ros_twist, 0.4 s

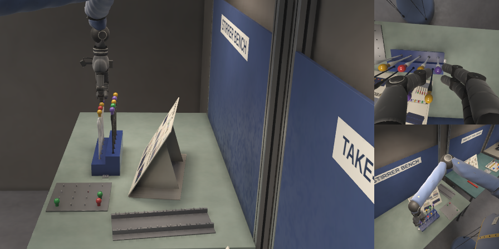R 686 160 261, 0 0 -100, 29 96 0, 21, tips 0 -22 177, 15 21 178, -15 21 178. Base. Camera 267 -1819 866, 36 87 -34, 93 -37 3

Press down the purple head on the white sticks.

twist: {linear: {x: 0.000, y: -0.002, z: -0.027}, angular: {x: 0.00, y: 0.00, z: 0.00}}
gripper: {position: 0.016}
thumb: {thumb_x: 0.000, thumb_y: 0.006, thumb_z: -0.001}
index: {index_x: 0.000, index_y: -0.006, index_z: -0.001}
middle: {middle_x: 0.000, middle_y: -0.006, middle_z: -0.001}
cmd_vel: {linear: {x: 0.000, y: 0.000}, angular: {z: 0.000}}
